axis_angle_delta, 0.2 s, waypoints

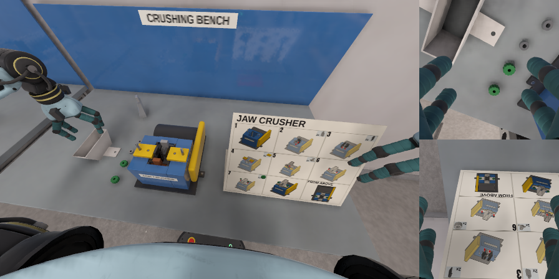R 284 -368 271, 0 0 -100, 0 100 0, 112, tips 19 -66 131, 19 66 131, -19 66 131, -19 -66 131. L 412 468 175, 0 0 -100, 44 -90 0, 70, tips 18 43 131, 19 -43 131, -19 -43 131, -19 43 131. Camera 126 7 546, 60 5 -79, 9 -100 0

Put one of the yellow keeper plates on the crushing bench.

right position: 0.0 0.0 0.0; rotation: 0.95 -0.28 -0.16 0.1; thumb: 0.0 0.0 0.0; index: 0.0 0.0 0.0; middle: 0.0 0.0 0.0; ring: 0.0 0.0 0.0
left position: -0.8 -2.9 2.1; rotation: 0.00 0.00 1.00 10.5; gripper: 7.0; thumb: 0.0 0.0 0.0; index: 0.0 0.0 0.0; middle: 0.0 0.0 0.0; ring: 0.0 0.0 0.0
